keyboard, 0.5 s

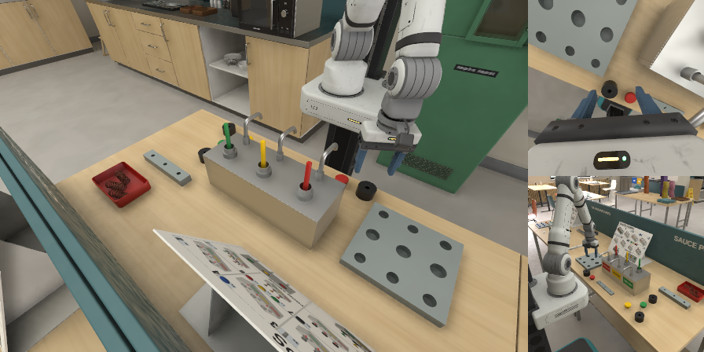R 268 403 434, 0 100 0, -99 0 13, 70. Base. Camera 556, -1 70 72, 100 2 0

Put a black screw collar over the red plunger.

> d28 f70 w40 q10
